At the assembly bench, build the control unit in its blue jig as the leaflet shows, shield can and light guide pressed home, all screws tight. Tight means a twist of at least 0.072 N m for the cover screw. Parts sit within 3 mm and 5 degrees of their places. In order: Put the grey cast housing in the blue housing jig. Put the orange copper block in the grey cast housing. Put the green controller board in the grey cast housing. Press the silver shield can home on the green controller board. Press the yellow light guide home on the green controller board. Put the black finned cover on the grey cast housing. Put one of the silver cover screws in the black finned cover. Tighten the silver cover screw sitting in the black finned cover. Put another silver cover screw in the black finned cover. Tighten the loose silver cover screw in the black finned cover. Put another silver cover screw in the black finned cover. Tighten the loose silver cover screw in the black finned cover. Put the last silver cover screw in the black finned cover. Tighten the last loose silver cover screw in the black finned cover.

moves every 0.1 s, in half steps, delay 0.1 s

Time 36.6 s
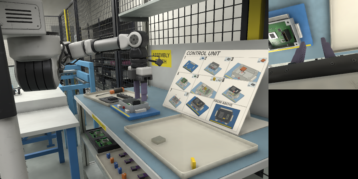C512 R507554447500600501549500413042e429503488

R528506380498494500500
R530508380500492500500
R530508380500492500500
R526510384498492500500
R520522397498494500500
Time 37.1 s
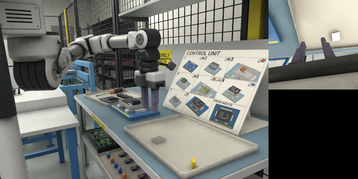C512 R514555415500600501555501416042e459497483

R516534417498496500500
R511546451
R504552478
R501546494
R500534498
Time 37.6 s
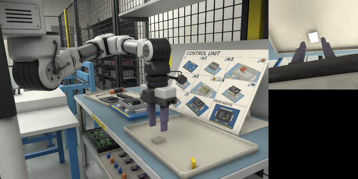C512 R517566400500600500557500418042e473500478

R500518502
hold
R500500500
R500500498500498500500
hold
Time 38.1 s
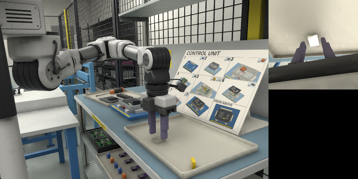C512 R517569400500600500557500418042e473501478

R500500500500500500500
hold
R500506502
R500514502
R500516502
R500512500500500500476
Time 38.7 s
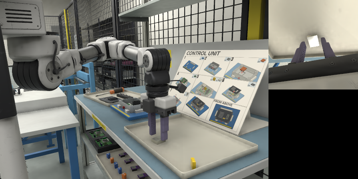C512 R517571400500600500557500418042e473502478

R500508500
hold
hold
hold
hold
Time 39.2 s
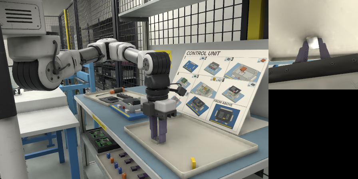C512 R517573400500600500557500418027e473503478

hold
R500482500
R502462502
R499438512
R495426526500498500500
R487434551500486500500
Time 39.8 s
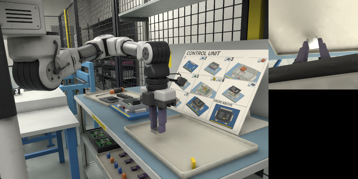C512 R517561403501600500558500418027e469497479

R481452574500472500500
R474474596500452500500
R473490608500438502500
R471494616500436502500
R472492620502440500500
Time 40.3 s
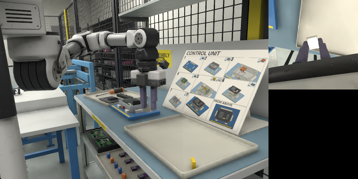C512 R510554428500600499587500450027e441495486

R472494624502442500500
R470498626502442500500
R468500625500442500500
R468496623500442500500
R472494626502442500500
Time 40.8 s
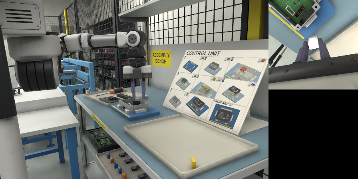C512 R502553461501600499600500502027e415496485

R476496624502442500500
R479504608502448500500
R481514587502456500500
R487532553502474500500
R492544523
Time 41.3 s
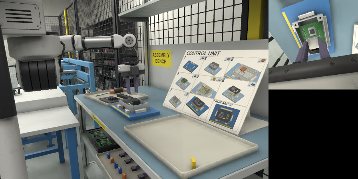C512 R497555486500600500590500543027e407497483

R495544508500500500500
R498534502
R498520500
R498510498
hold
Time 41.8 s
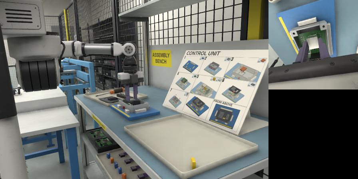C512 R496563487500600500590500543027e406500483

R498502500
hold
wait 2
R502502500
R502504502
R502506502500498500500
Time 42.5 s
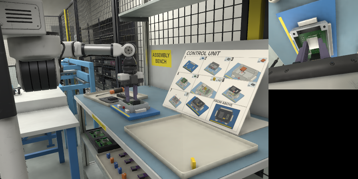C512 R496564487500600500590500543027e406501483

R500510502
R500510500
R500508500
R500506500
R500508500
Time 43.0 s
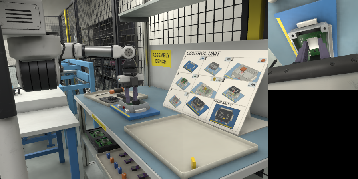C512 R496566487500600500590500544027e406502484

R502510500
R502510500
R502514500
R500520500
R502502500
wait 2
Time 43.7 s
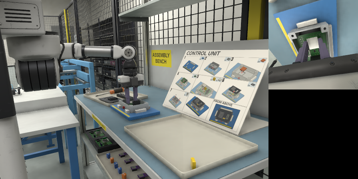C512 R496566487500600500590500544027e406502484

hold
hold
hold
R500498500
R500494500
hold
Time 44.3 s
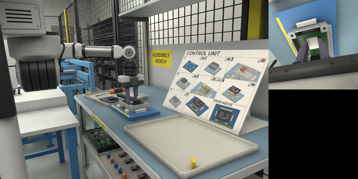C512 R496566487500600500590500544027e406502484

hold
hold
R500504500
R500506500500500500514
R498506500500500500509
hold
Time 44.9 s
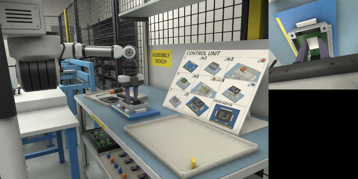C512 R496566487500600500590500544027e406502484

hold
R500502502
hold
hold
hold
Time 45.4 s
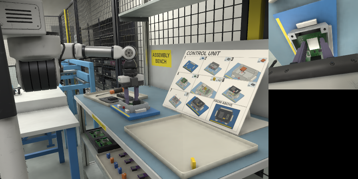C512 R496566488500600500590500544036e406502484

R500482500
R500464498
R501446494
R504440482500502500484
R515454449500506500500
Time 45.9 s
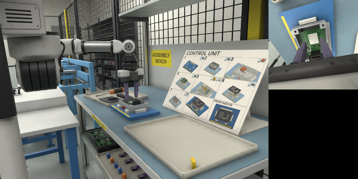C512 R497556486500600500590500543036e406497483

R527478414500512500500
R533494393500514500500
R532500383500514500500
R532504381498514500500
R534504381498516500500
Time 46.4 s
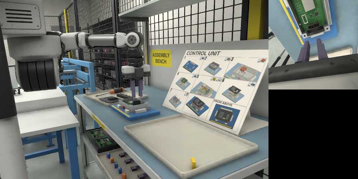C512 R504554459500600501595499532020e418492484

R536500381498516500500
R536498379500514500500
R538496379500514500500
R540496381498514500500
R540500383498514500500
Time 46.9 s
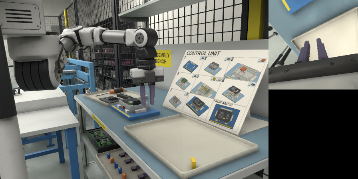C512 R514553427500600501598500519020e444488484

R537504385498514500500
R538502383498516500500
R536498383500514500500
R531500385500514500500e616504445
R531502385498514500500e616532443
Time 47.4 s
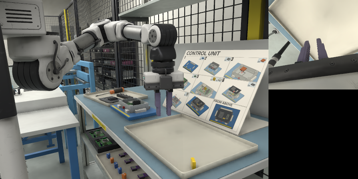C512 R523553396500600501600500506020e476485472

R532502383498516500500e611530433
R534502381500514498500e603510418
R535512387500514498500
R534526403498512500500
R522540438498508500500
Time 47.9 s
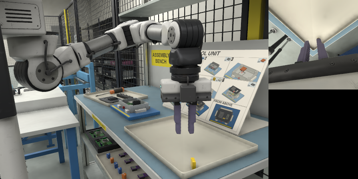C512 R532556366500600501600500493020e502490451

R507548473
R501544494
R498534498
R500520500
hold
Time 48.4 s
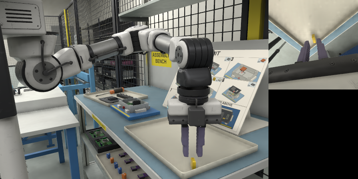C512 R533566362500600500600500492020e506495447

R502500502
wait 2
R500500500
R500502500
R502508500500502500500
R504516500500504500500
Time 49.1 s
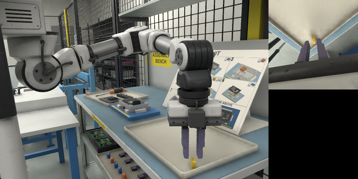C512 R533567362500600500600500491020e506495448

R502518500
R500516500500502500480
R500510500
R502504500
hold
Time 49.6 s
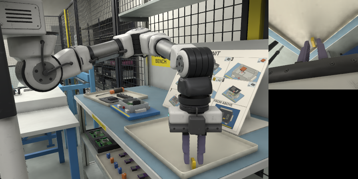C512 R534570362500600500599500490015e507497447

hold
hold
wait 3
R500482502
R500460504
R495440512
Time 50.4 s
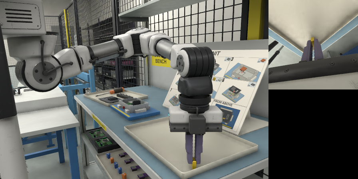C512 R534568362500600500599500490007e506495448

R490428523
R483432553500494500500
R478446582500488500500
R470468602500484502500
R463486611502482502500
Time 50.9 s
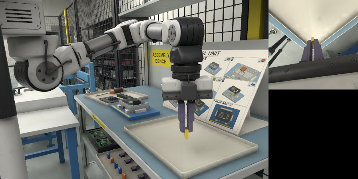C512 R530552376501600500600499495007e491488462

R456496616502482500500
R454498620500482500500
R456498624500482502500
R459496627502484502500
R458498622502484500500
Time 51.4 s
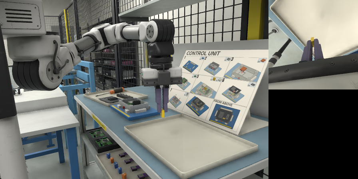C512 R518550408500600500599500512007e460490481

R456498618500484500500
R456496618500484502500
R458496620502482502500
R458496620502482500500
R460498621502484500500
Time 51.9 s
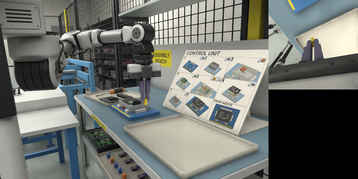C512 R507549440500600500596500527007e427495486

R462498623502484500500
R464500625500484500500
R462508617500484500500
R464518603502484502500
R476534564
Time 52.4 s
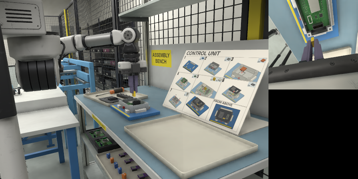C512 R497550471500600499591500541007e406500483

R489548527
R497546506
R500534500
R500520498
R500510500
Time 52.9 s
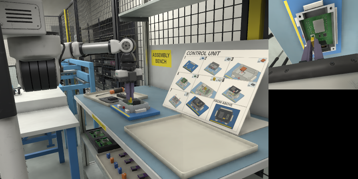C512 R494560477500600500590500543007e405505484

R502502500
R502500498
hold
hold
hold
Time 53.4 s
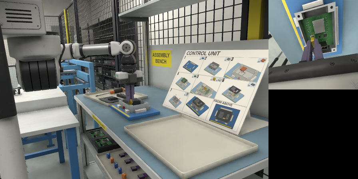C512 R495561477500600501590500543007e405505484

R500502500
R500506500500498500500
R500508500
R500506500
R500506500
R498506500
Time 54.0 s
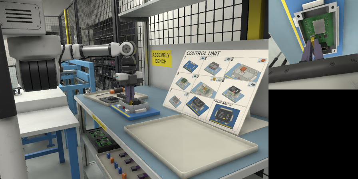C512 R495562477500600500590500544007e405505484

R498508500
R500510500
R502510498
R500510498
R500514498
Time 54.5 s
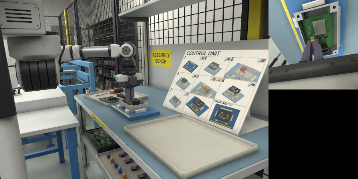C512 R494564477500600501590500544007e405506484

R500516498
R500502500
hold
hold
hold
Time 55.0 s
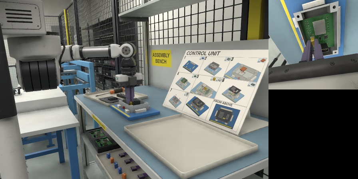C512 R494564477500600501590500544007e404506484

hold
hold
R500496498
R502494498
R502494500
R500496500
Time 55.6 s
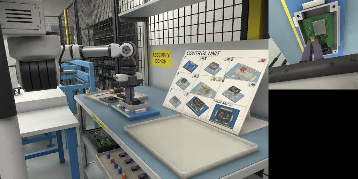C512 R495563477499600501590500544007e405506484

hold
hold
hold
R500506500
R500508500500500498514
R500506500500500498509
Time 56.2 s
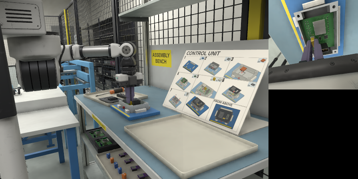C512 R495563477500600501590500544007e404506484

R500500500500500500500
R500500500
hold
hold
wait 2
R500484500
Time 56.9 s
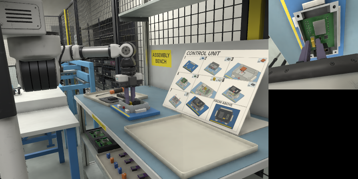C512 R495564477500600501590500544016e404506484

R498468502500500500540
R492454521500500500540
R482452544500498500540
R464470575500494500540
R450492600500490500540
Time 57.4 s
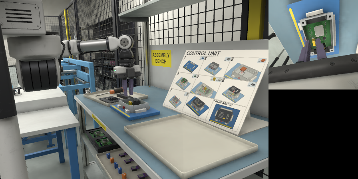C512 R491554486500600501589499546031e400502482

R443504613500488500527
R442506617500488500500
R442506617500488500500
R440506619500490500500
R445512613502490500500
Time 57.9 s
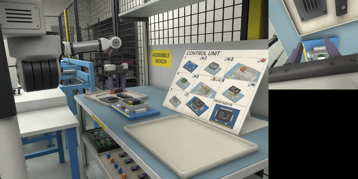C512 R475555517501600499584500555058e393504479

R452522600502490502500
R469538567
R487552533502498500500
R499550510
R500536502
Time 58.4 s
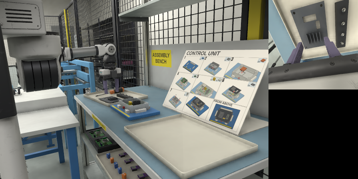C512 R468565532500600500581500559058e394509480

R502518500
R500508500
hold
hold
hold
R502510500
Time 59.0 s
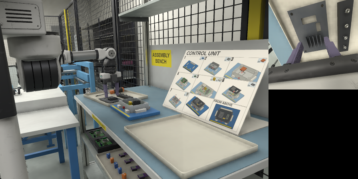C512 R468567532500600500581500559058e394511480

R504518502
R502522502
R500518502500500500475
R498510500
hold
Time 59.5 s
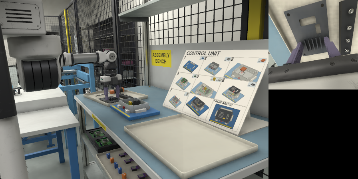C512 R468572532500600500581500559058e394513480

hold
hold
hold
hold
R500484500
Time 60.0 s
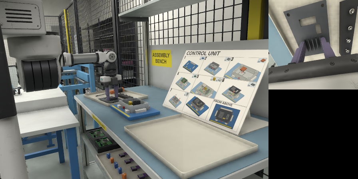C512 R468572532500600500581500559042e394513480

R500462500
R500438496
R505424490500498500500
R514428475500484500500
R526444462500464500500
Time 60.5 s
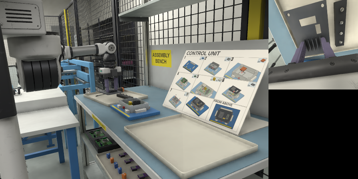C512 R470557530500600501578500562042e395505480

R524466464500438500500e506482501
R519484472500414500500
R521490468498402500500
R526490456500400500500
R529490449500400500500
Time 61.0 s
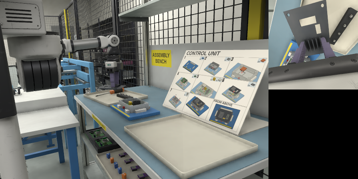C512 R476551520499600500514500599042e396500479

R532490445500400500500
R533492447500400500500
R535492447500400500500
R535490447500400498500
R533486447500400498500
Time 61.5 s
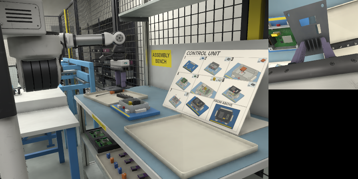C512 R485549506500600500430499571042e399492479

R531486447500400500500
R529488449500400500500
R527490452498398500500e516492504
R524492458498400500500e515504508
R524502462500414500500e518498506
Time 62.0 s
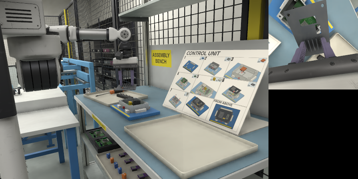C512 R492546493500600500401500487042e403486478

R522512464500432500500e517512510
R517530474500460500500e513530515
R512544485
R505542494
R500532496
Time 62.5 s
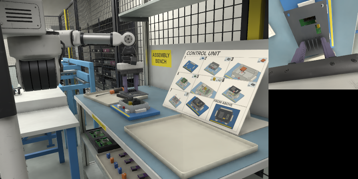C512 R496554487500600500410500457042e406491481

R498518500
R500508502
R500504502
hold
R498500500
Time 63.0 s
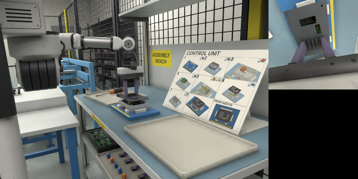C512 R496557487500600500410500457042e406492482

hold
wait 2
R500500498
R498504496
R498506496
R498508498
